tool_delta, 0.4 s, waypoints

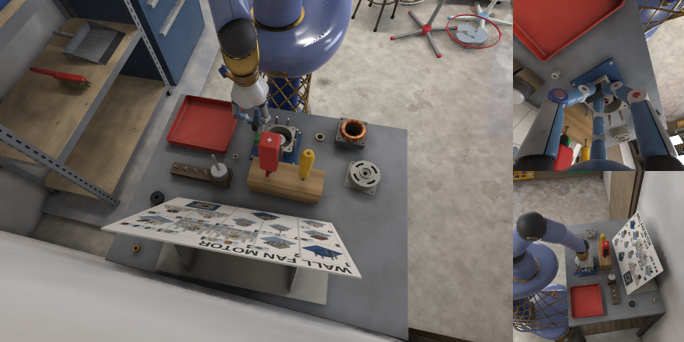R -32 588 442, 8 100 -1, 96 -8 27, 13, tips 0 -14 147, 12 7 146, -13 8 147. Base. Camera 688, -4 90 43, 100 5 0

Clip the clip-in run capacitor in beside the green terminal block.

R499510510500501493487t500505498i495498498m508494496 B500500500
